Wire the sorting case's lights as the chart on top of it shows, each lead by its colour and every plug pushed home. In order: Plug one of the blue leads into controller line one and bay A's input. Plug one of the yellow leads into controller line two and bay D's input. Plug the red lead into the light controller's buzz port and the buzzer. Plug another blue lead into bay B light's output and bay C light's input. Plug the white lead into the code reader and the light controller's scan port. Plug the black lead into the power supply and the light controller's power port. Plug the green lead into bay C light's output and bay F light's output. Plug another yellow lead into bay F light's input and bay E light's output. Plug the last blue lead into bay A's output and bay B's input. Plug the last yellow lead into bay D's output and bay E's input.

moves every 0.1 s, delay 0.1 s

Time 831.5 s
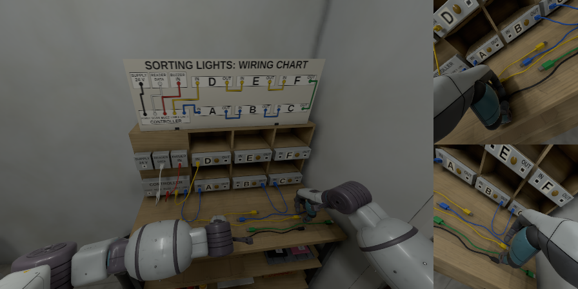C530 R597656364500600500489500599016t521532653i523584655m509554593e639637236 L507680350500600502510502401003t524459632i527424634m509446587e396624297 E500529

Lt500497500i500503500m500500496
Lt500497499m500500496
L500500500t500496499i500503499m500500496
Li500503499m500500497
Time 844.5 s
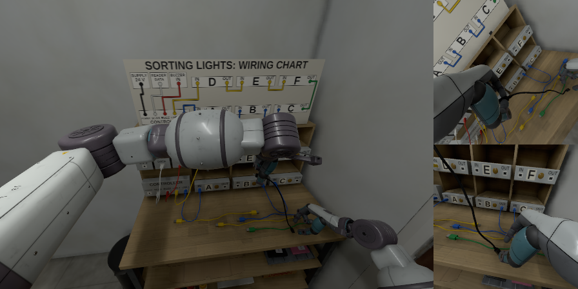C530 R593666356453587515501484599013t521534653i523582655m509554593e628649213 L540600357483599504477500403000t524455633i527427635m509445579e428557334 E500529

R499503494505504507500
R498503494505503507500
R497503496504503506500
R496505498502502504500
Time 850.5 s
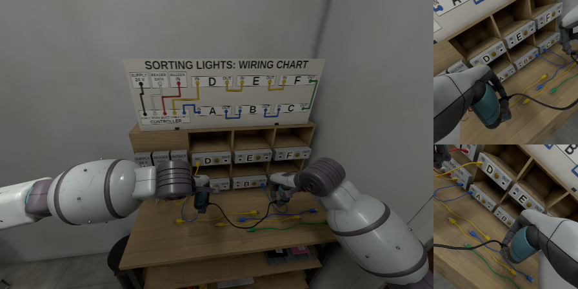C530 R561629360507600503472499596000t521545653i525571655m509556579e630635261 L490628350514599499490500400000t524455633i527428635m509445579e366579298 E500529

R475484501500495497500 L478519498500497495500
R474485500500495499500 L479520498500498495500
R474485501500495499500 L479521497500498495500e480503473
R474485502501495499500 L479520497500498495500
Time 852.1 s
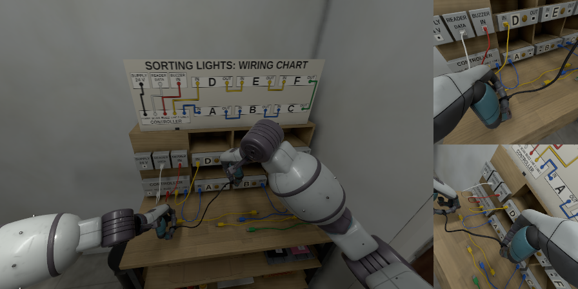C530 R517605362516598511445500584000t522544653i525571655m509556579e605622300 L458663348540591502504500400000t525455633i527428635m509445579e342586260 E500529

R475488498502496499500e495478520 L495523501500497495500
R478489498501496499500 L496521501501497496500
R479492498501496499500 L496521499501497496500
R482492498501496499500 L496517499501497497500
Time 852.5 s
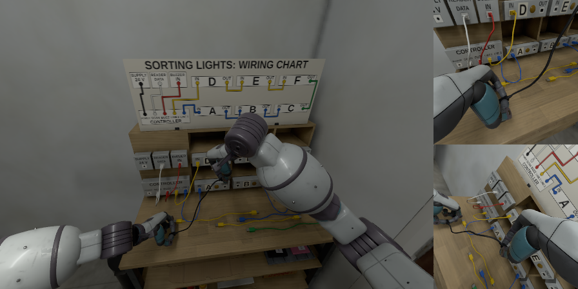C530 R507601361518598514440500580000t523544653i525571655m509556579e601615307 L457672348546589504508500400000t525455633i527428635m509445579e342589257 E500529

R484492498501497500500e493488510 L497514500500498497500
R487495499500498500500e499485509 L498511500500499497500
R491496500500498500500e501485508 L498508500500499498500
R494498500500498500500 L498506500
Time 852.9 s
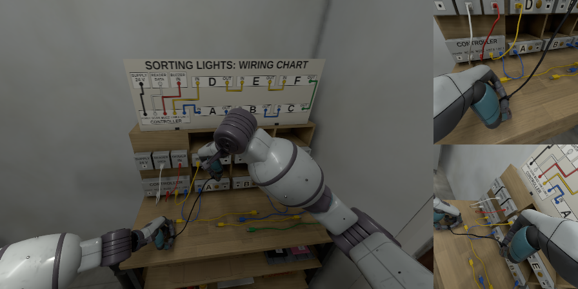C530 R501598361518597515437500578000t523545653i525571655m509556579e599610312 L456677348550587505511500401000t525455633i527428635m509445579e343591256 E500529

R496499499 L500504500
R497499499 L500502500501499500500
R498499500500500500500
hold
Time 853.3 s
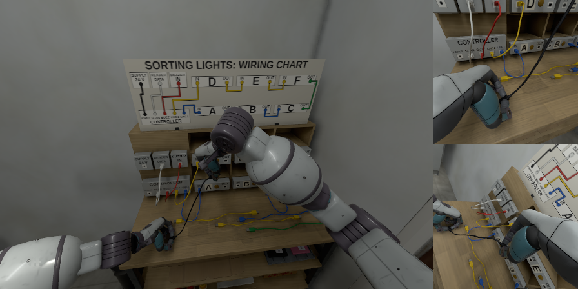C530 R500598360518597515437500577000t524545653i525571655m509556579e598609312 L455678348550587506512501401000t525455633i527428634m509445579e343592256 E500529

R500500500t502517494
hold
hold
hold
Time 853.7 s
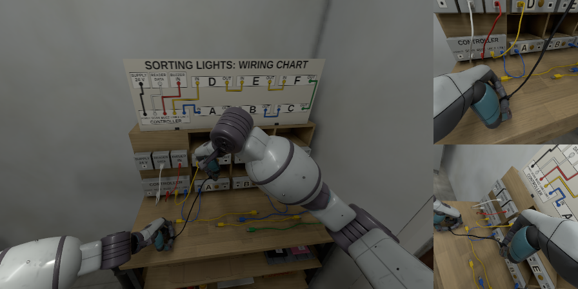C530 R500598360518597515437500577000t523545653i525571655m509556579e598609312 L455678348550587506512501401000t525455633i527428634m509445579e343592256 E500529

hold
hold
hold
hold
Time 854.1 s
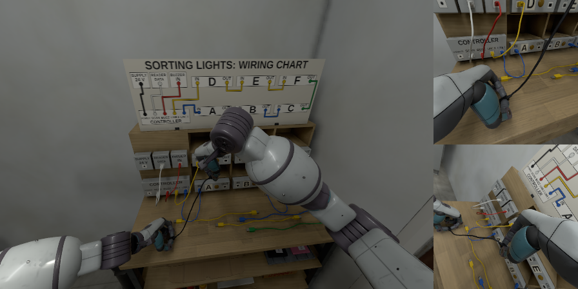C530 R500598360518597515437500577000t523545653i525571655m509556579e598609312 L455678348550587506512501401000t525455633i527428634m509445579e343592256 E500529

hold
hold
hold
hold
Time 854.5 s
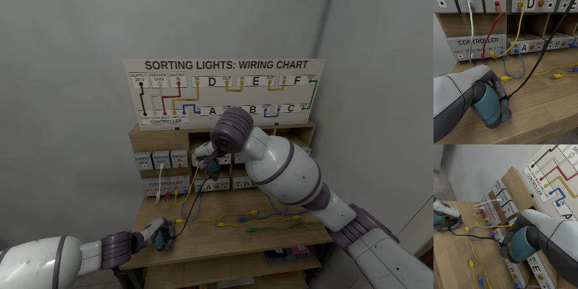C530 R500598360518597515437500577000t523545653i525571655m509556579e598609312 L455678348550587506512501401000t525455633i527428634m509445579e343592256 E500529

hold
hold
hold
hold
hold
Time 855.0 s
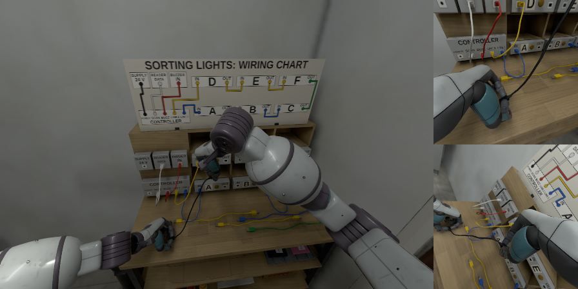C530 R500598360518597515437500577000t523545653i525571655m509556579e598609312 L455678348550587506512501401000t525455633i527428634m509445579e343592256 E500529

hold
Rt501517495i503482493
Lt500495498
hold
hold
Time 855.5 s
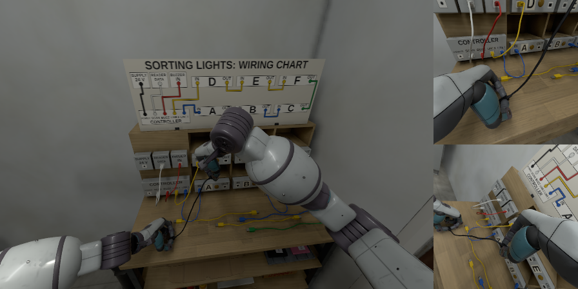C530 R500598360518597515437500577000t523545653i526571655m509556579e598609312 L455678348550587506512501401000t525455633i527428634m509445579e343592256 E500529

hold
hold
hold
hold
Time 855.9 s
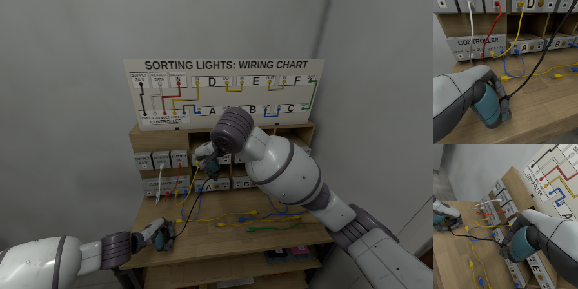C530 R500598360518597515437500577000t523544653i526571655m509556579e598609312 L455678348550587506512501401000t525455633i527428634m509445579e343592256 E500529

hold
hold
hold
hold
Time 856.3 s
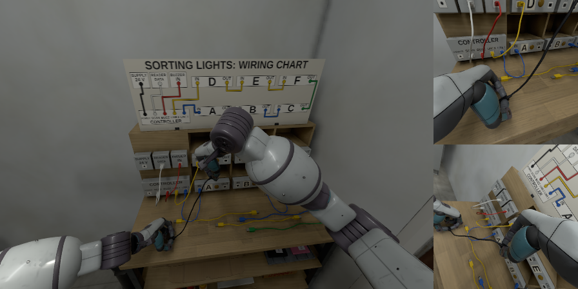C530 R500598360518597515437500577000t522544653i526571655m509556579e598609312 L455678348550587506512501401000t525455633i527428634m509445579e343592256 E500529

hold
hold
hold
hold
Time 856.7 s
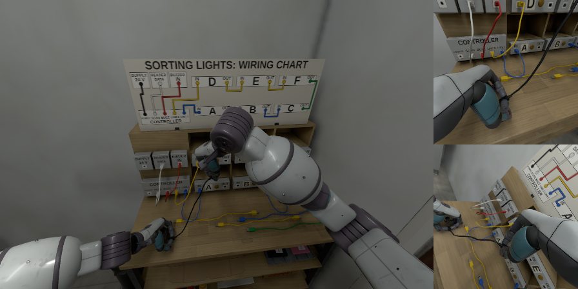C530 R500598360518597515437500577000t522544653i526571655m509556579e598609312 L455678348550587506512501401000t525455633i527428634m509445579e343592256 E500529

hold
hold
hold
hold
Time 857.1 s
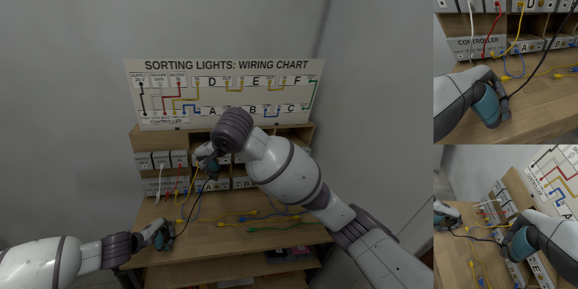C530 R500598360518597515437500577000t522544653i526571655m509556579e598609312 L455678348550587506512501401000t525455633i527428634m509445579e343592256 E500529

hold
hold
hold
Rt503518494
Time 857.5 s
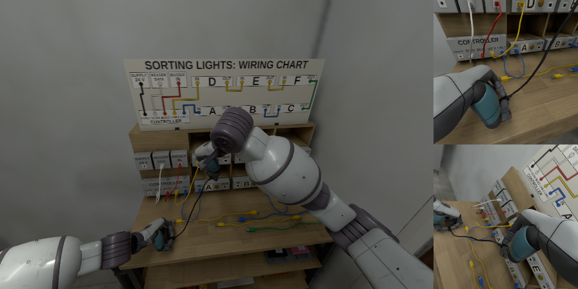C530 R500598360518597515437500577000t522544653i526571655m509556579e598609312 L455678348550587506512501401000t525455633i527428634m509445579e343592256 E500529

hold
hold
hold
hold
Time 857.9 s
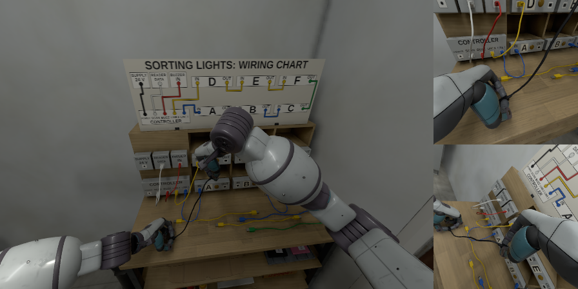C530 R500598360518597515437500577000t522544653i526571655m509556579e598609312 L455678348550587506512501401000t525455633i527428634m509445579e343592256 E500529

hold
hold
hold
hold
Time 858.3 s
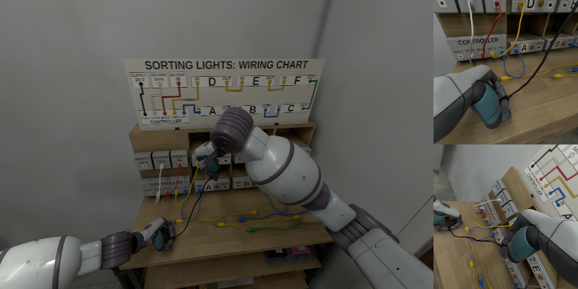C530 R500598360518597515437500577000t522544653i526571655m509556579e598609312 L455678348550587506512501401000t525455633i527428634m509445579e343592256 E500529

Lt499498499i500502499
Lt501500500i500501500
Lt500501500i500499500
hold
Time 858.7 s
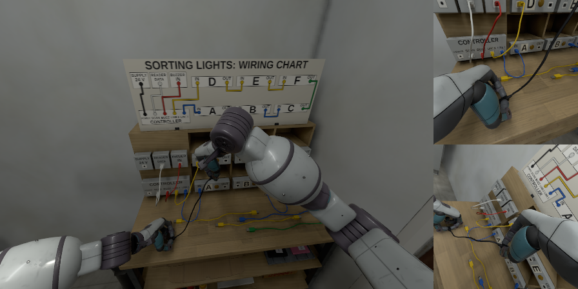C530 R500598360518597515437500577000t522544653i526571655m509556579e598609312 L455678348550587506512501401000t525456633i527427635m509445579e343592256 E500529

Lt500501500i500499500
Lt500501500i500499500
Lt500506501i499495500m500500501
Lt500508501i499493500m500501507
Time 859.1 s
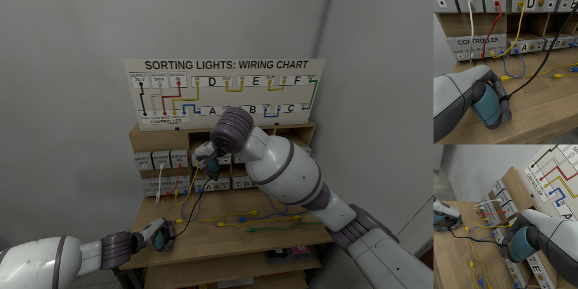C530 R500598360518597515437500577000t522544653i526571655m509556579e598609312 L455678348550587506512500401002t525457633i527425635m509445579e343592256 E500529

Rt504518494 Lt499505500i499496500m500500507
Lm500500507
Lm500500507
Lm500501506
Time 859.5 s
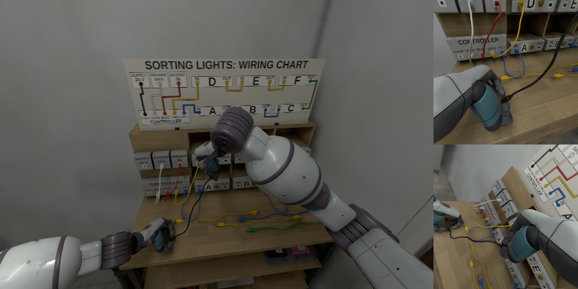C530 R500598360518597515437500577000t522544653i526570655m509556579e598609312 L455678348550587506512501401010t524463633i526420635m509445587e343592255 E500529

Lm500500504
hold
Lm500500501
hold
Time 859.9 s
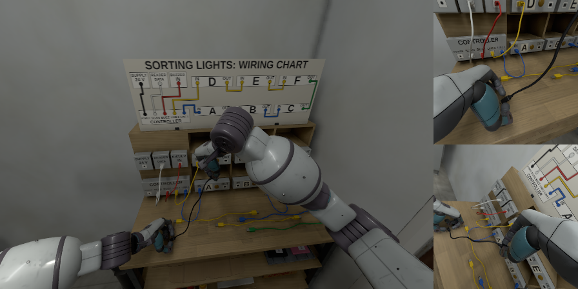C530 R500598360518597515437500577000t522544653i526570655m509556579e598609312 L455678348550587506512501401010t524463633i526420635m509446592e343592256 E500529

L500498500t500504500i499496500
L499495500t500506500i499494500
L498493499
L497492498
L497492498
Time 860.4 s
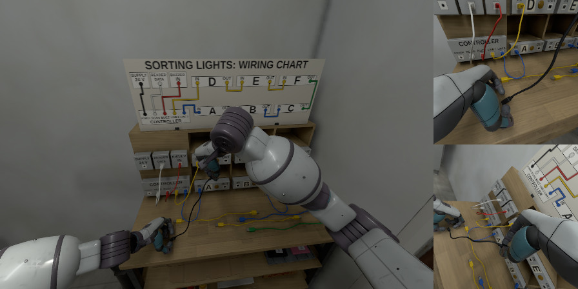C530 R500598360518597515437500577000t522544653i526570655m509556579e598609312 L455676348550587506512501401018t524469633i525415635m509446593e342591255 E500529

L497492499
L498492499
L498492499
L498492499
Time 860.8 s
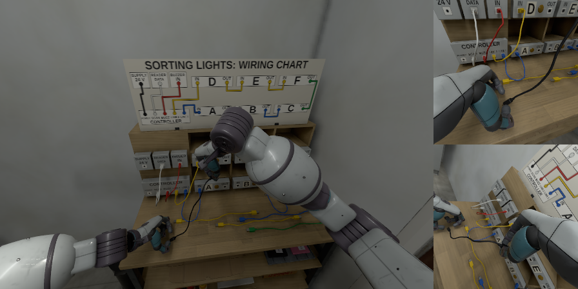C530 R500598360518597515437500577000t522544653i526570655m509556579e598609312 L454672347550587506512500401019t524469633i525414635m509446593e341588254 E500529

L497492499
L497493500
hold
hold
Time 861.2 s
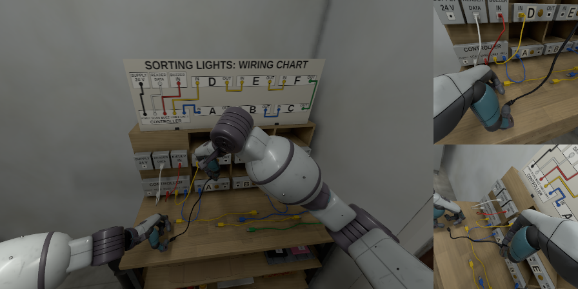C530 R500598360518597515437500577000t522544653i526570655m509556579e598609312 L453669347549587506512501401019t524469633i525414635m509446593e340587253 E500529

hold
Lt500501502i499498503
Lt501507509i498490512
Rt505518493 Lt501520519i496474519
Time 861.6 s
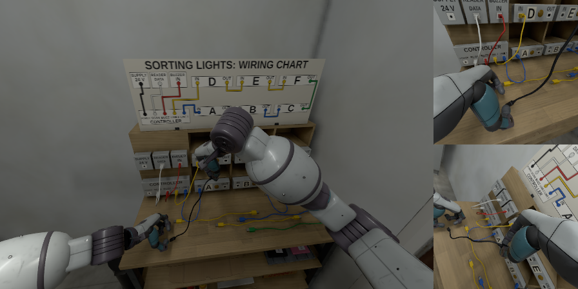C530 R500598360518597515437500577000t522544653i526570655m509556579e598609312 L453669347550587506512501401020t524470634i525413637m509446593e340587253 E500529

Lt501532518i498466514
Lt498534509i499471505
Lt497523500i500487499
Li500493499
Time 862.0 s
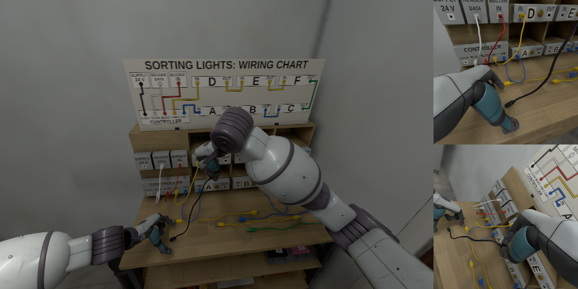C530 R500598360518597515437500577000t523544653i526570655m509556579e598609312 L453669347550587506512500401075t524506654i522375654m509446593e340587253 E500529

Lt498505498
hold
hold
Lt500501500
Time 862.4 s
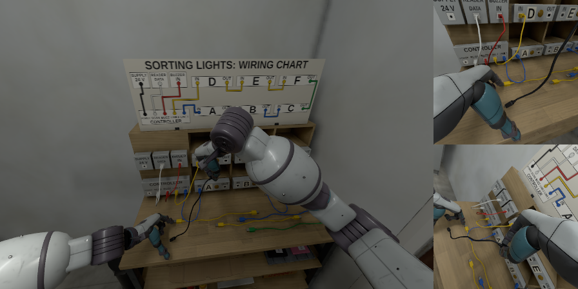C530 R500598360518597515437500577000t523544653i526571655m509556579e598609312 L453669347550587506512501401086t521514651i522370653m509446593e340587253 E500529

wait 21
Rt503518494
hold
hold
hold
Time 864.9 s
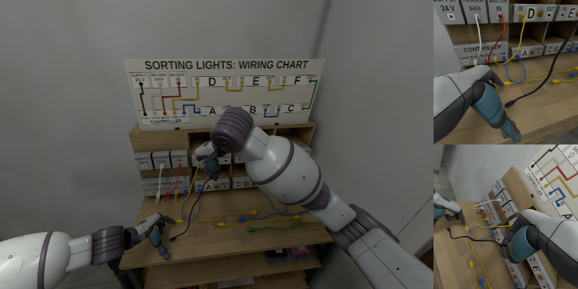C530 R500598360518597515437500577000t523544653i526570655m509556579e598609312 L453669347550587506512501401086t521514652i522370653m509446593e340587253 E500529

hold
hold
hold
hold
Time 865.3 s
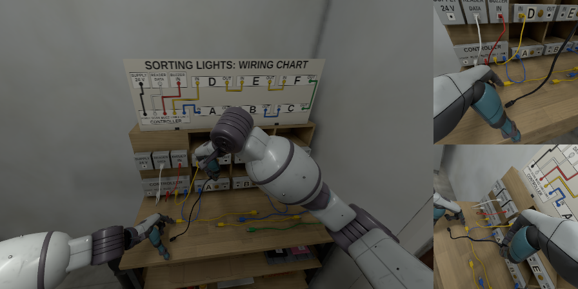C530 R500598360518597515437500577000t523544653i526570655m509556579e598609312 L453669347550587506512501401086t521514652i522370653m509446593e340587253 E500529

hold
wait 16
L500500500500500501500t500493502i500508502
R500499500 L501500500500499503500t500489502i500512502
R500498500 L503501500500498505500t500487501i500513501e503502508
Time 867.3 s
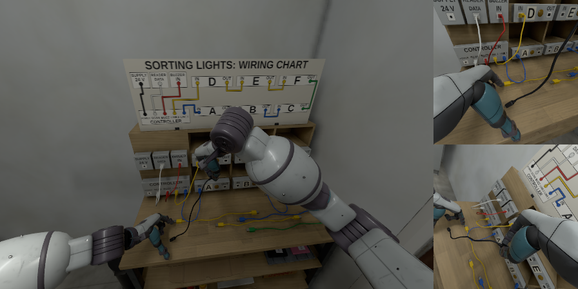C530 R500598360518597515437500577000t523544653i526570655m509556579e598609312 L453669347549587506512501401080t522511653i522375654m509446593e340587253 E500529

R500498500 L504501500500497508500t500488500i500511500
R500498500 L504501500501496509500t500490500i500510500
R500497500 L504501501501496510500t500490500i500510500
R500497500 L504502500501496510500t500490500i500511500
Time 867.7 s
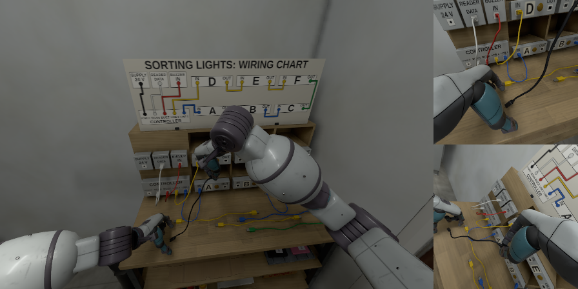C530 R499597360518597515437500577000t523544653i526570655m509556579e598609313 L454670347537592510517503402055t522494653i522392655m509446593e343590258 E500529

R500497500 L504501500501496510500t500489500i500511500
R500497500 L504502499501496510500t500490500i500511500
R500497500e502494501 L505502500500496510500t500490500i500511500
R500498500e505491502 L505502500500496510500t500491500i500505500
